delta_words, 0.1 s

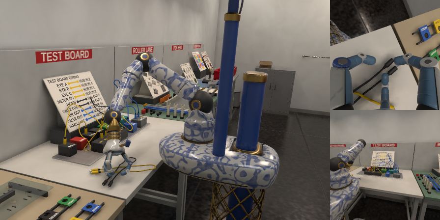R -176 562 1078, 14 82 -55, -95 -4 -30, 45, tips 0 -31 133, 26 15 133, -26 15 133. Base. Camera 597, 1 25 97, 100 -5 0

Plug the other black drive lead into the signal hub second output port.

R down 12 tipright 1 open 3t500499500i501501500m498501500
